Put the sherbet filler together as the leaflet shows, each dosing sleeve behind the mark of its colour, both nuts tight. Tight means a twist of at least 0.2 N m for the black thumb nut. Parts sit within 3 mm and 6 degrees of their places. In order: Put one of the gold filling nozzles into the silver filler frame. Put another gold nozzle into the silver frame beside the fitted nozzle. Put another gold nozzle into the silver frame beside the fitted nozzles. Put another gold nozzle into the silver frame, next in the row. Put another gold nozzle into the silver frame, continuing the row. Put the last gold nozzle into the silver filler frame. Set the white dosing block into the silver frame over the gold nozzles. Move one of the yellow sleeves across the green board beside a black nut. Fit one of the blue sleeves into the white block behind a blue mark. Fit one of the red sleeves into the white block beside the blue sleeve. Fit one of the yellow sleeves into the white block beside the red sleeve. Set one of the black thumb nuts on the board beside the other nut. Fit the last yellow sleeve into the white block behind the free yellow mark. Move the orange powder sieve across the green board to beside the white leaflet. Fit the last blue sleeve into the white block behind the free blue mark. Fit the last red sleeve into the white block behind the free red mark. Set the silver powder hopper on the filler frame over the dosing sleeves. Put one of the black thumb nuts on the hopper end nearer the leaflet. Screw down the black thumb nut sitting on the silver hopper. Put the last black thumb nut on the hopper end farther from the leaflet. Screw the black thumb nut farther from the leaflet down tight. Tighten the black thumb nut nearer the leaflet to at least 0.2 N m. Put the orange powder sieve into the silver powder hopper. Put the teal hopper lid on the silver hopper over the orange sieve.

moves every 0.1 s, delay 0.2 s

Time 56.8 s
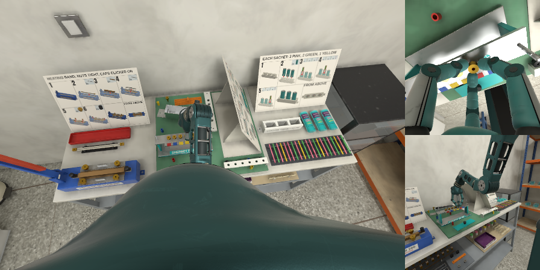C561 R490688354503600497568496427017t500483652i516509652m487508652e501642277 E493562

Rt500498500
hold
hold
R496492508502500500500
R492483518504500500500t500497500i502501500m497502500
R488473528506499500500t500491500i507504500m492504500
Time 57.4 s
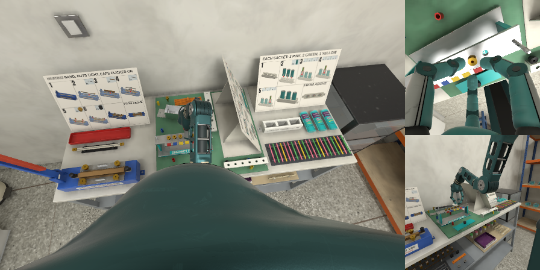C561 R490684354502600497568496426027t500478652i519511652m481511652e501642278 E493562

R484468535507499499500t500491500i508505500m492505500
R481464539509499499500t500493500
R481463540509499500500
R482463540509498500500
R483461540509498500500
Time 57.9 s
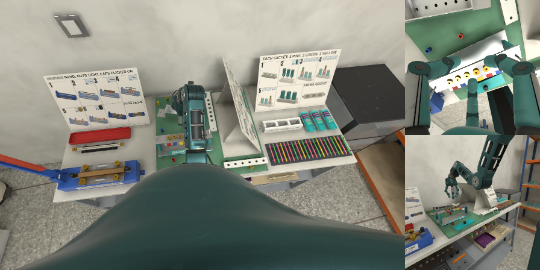C561 R483671368503600508569504427044t500469652i526515652m474515652e498637289 E493562

R484462539509499500500
R484463539509499501500
R483465537509499501500
R484468534508499501500
R487476526506499500500
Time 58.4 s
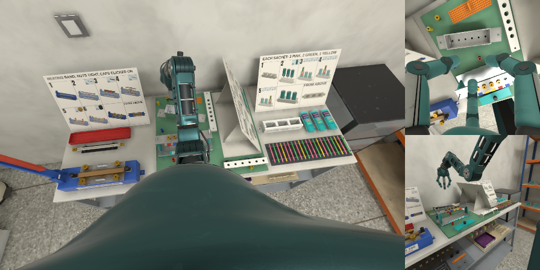C561 R474651389503597523570515430047t500468652i528516652m473516653e494626304 E493562

R491483518505499500500
R496491509
R499496503
hold
hold
